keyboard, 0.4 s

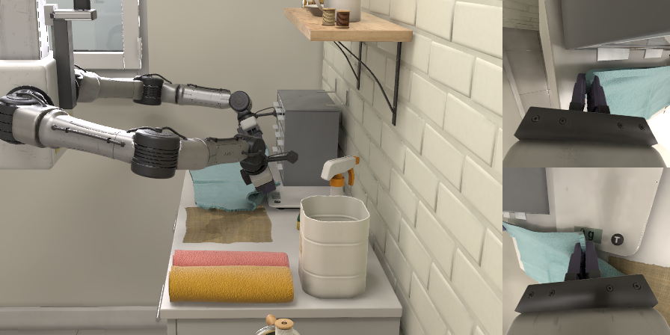R 52 608 1845, 33 77 55, 26 49 -84, 4. L 37 621 2303, 39 82 -42, -15 -39 -91, 8. Base. Camera 1481, 0 29 96, 100 -1 0

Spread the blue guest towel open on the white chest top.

R> d2 f4 L> d2 f4 w1 x1
